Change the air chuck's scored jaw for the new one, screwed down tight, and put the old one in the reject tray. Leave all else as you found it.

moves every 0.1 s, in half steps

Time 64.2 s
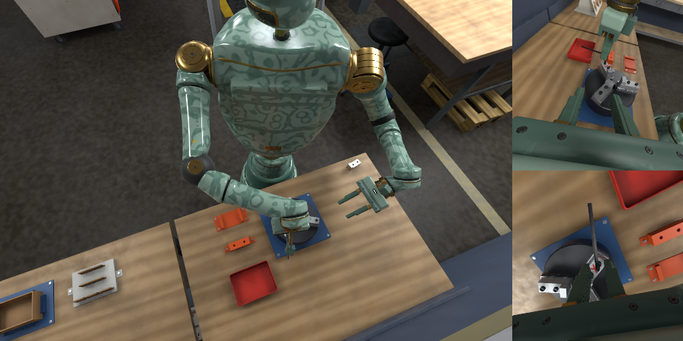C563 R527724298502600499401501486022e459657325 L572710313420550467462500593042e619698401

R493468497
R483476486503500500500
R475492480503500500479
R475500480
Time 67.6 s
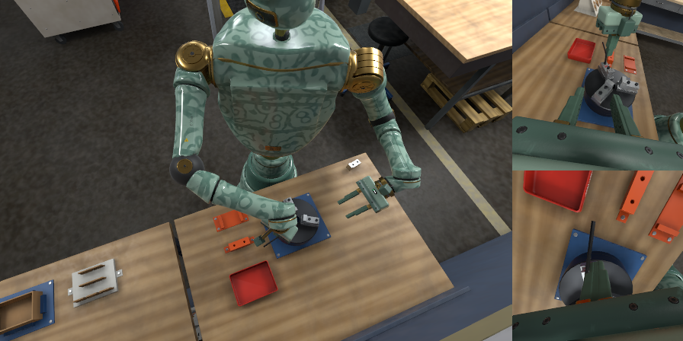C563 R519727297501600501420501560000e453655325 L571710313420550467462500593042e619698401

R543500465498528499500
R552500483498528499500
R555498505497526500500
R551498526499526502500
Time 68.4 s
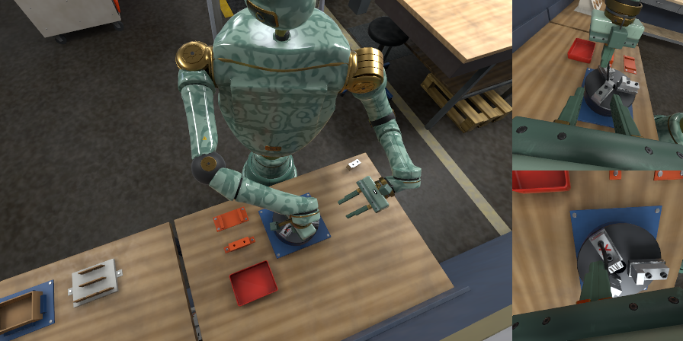C563 R534727303502600500450501587000e466653325 L572710313420550467462500593042e619698401

R460500540503528500500
R448498523503526500500
R443498500500526500500
R447500480500526500500
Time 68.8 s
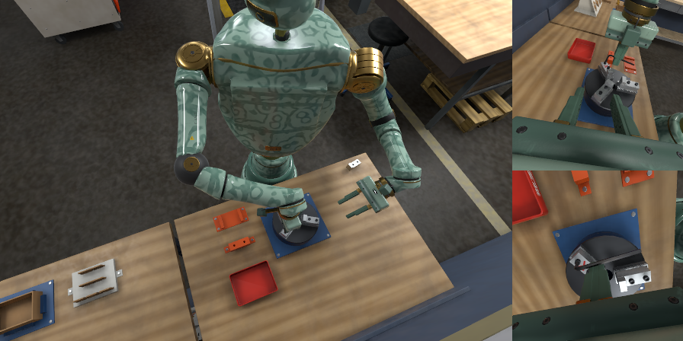C563 R524727308502600500469501595000e455652324 L572710313420550467462500593042e619698401

R458500463502526501500
R476498450502526501500
R498498445500528500500
R517500447500528500500
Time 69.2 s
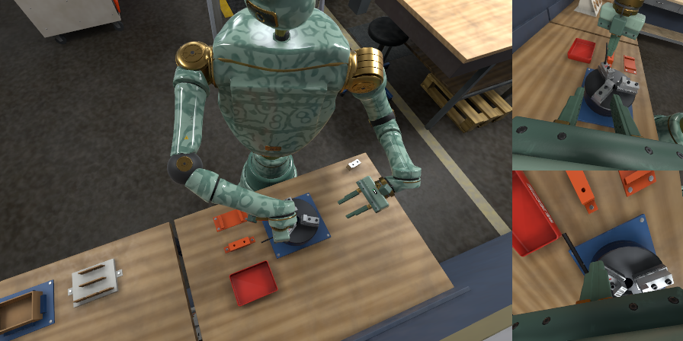C563 R519727298502600500489500599000e453651324 L572710313420550467462500593042e619698401

R535500459500526500500
R550498476500526500500
R557498497497526500500
R554498515497526500500
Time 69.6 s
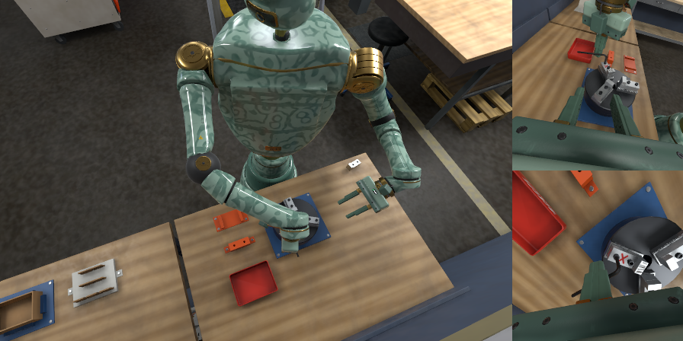C563 R528727292501600501509499600000e465652324 L572710313420550467462500593042e619698401

R544498535498526499500
R528498548500528500500
R506500556500526500500
R486500556500526500500
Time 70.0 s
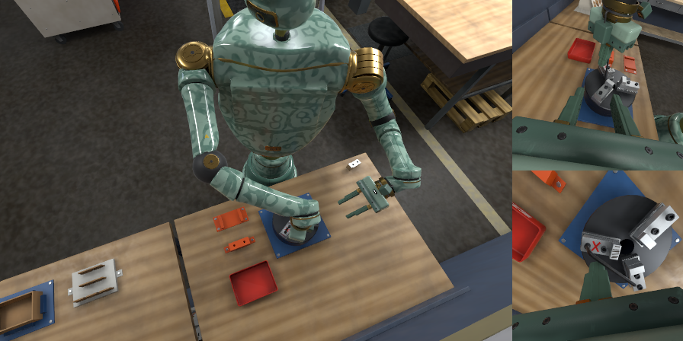C563 R535727302501600500529499596000e468651324 L572710313420550467462500593042e619698401

R466498545500526500500
R452498531500528500500e451478491
R444500509500528500500
R445500489503526500500
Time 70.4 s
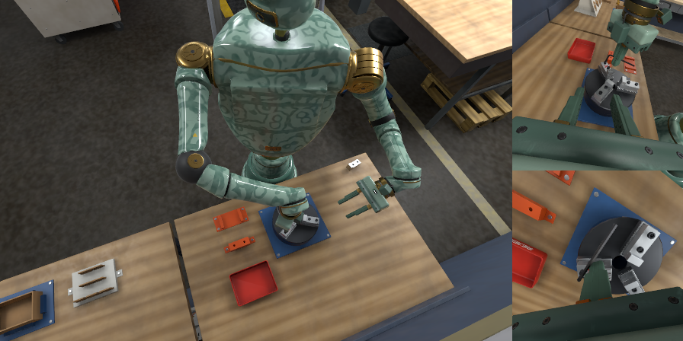C563 R526727308501600499548500588000e457647323 L572710313420550467462500593042e619698401

R453500470503526500500
R467498455500526500500
R489498447500526500500
R508498445500526500500
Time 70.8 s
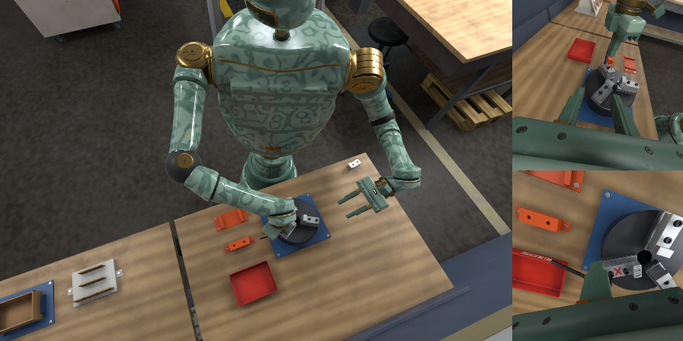C563 R519727299502600500564499577000e453647323 L571710313420550467462500593042e620698401

R529498454500526500500
R545498467500528500500
R554500487499528502500
R556500507499526502500
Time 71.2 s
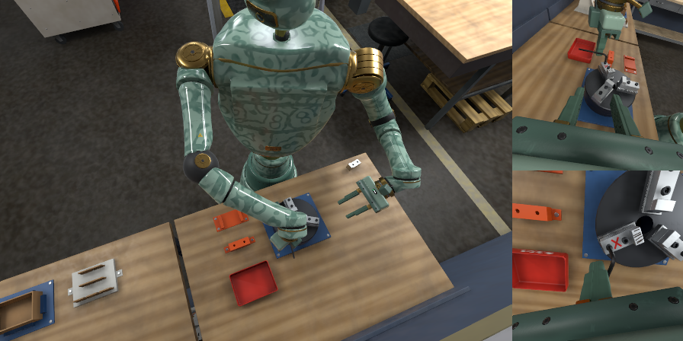C563 R527727292501600501578498562000e465648323 L572710313420550467462500593042e619698401

R549498529498526499500
R536498544498526499500
R515498551498526499500
R499498553500526500500
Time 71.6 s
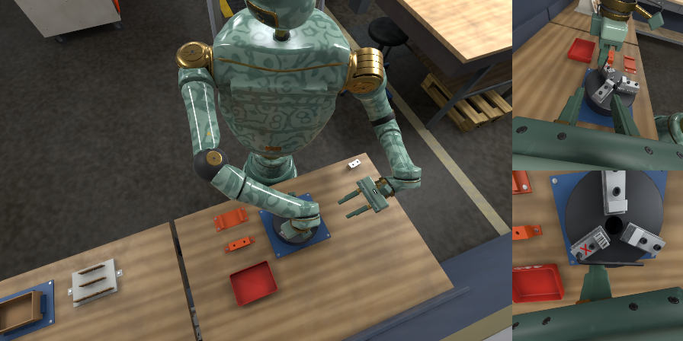C563 R535727300502600500589499546000e469647324 L572710313420550467462500593042e620698401

R482498547500524500500
R473500537500520500500
R472500526503516500500
R475500516502512501500
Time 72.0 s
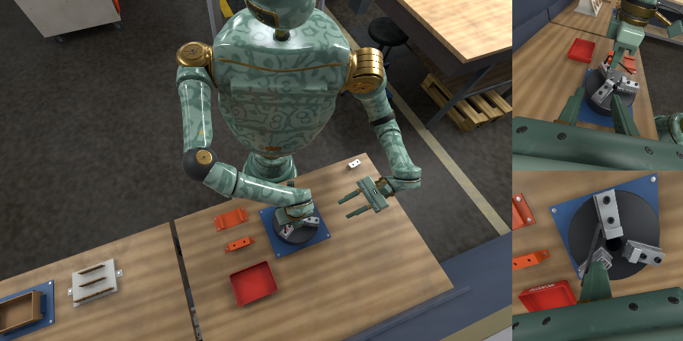C563 R530726308502600500595498531000e463644323 L572710313420550467462500593042e619698401

R482498506500508500500
R490494502500504500500
R497482500
R504470498500502500500
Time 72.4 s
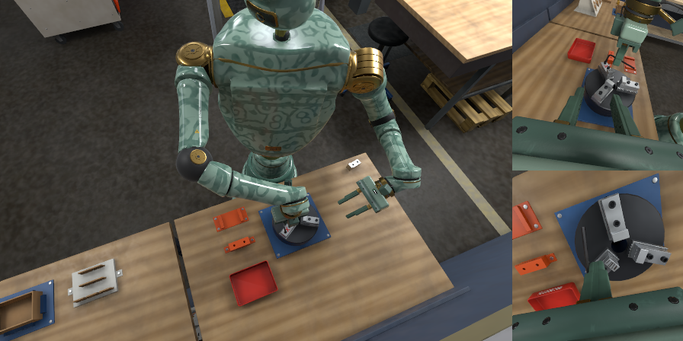C563 R527725309501600500596499527000e460642322 L572710313420550467462500593042e619698401

R500468487491500498500e494470498
R492474475485500496522e487472497
R488486470483500496500
R489498476485500496500
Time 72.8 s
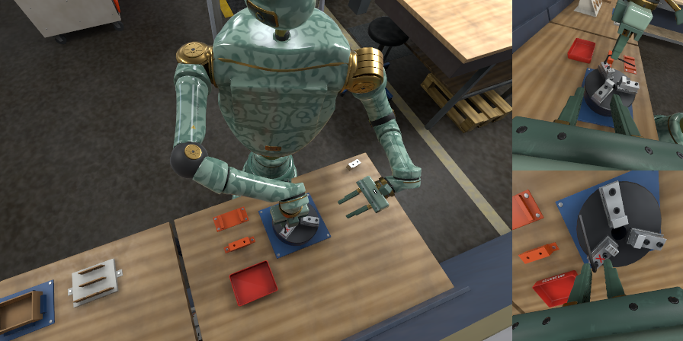C563 R527720305504600491596499527022e458637322 L572710313420550467462500593042e619698401

R494502485490500497500
hold
hold
hold
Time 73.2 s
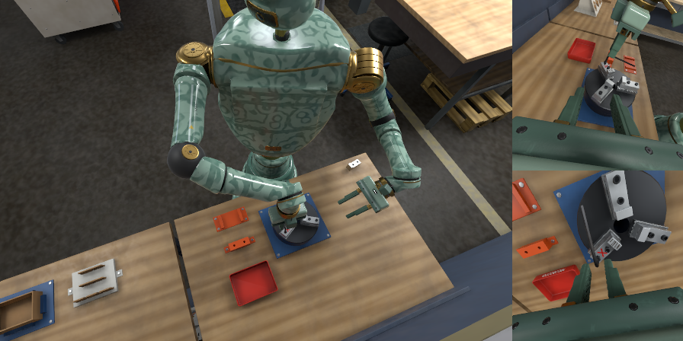C563 R526720303505599487596499527022e457637322 L572710313420550467462500593042e619698401

hold
hold
R500508500501500498500
R500516500
R498522499501500498500
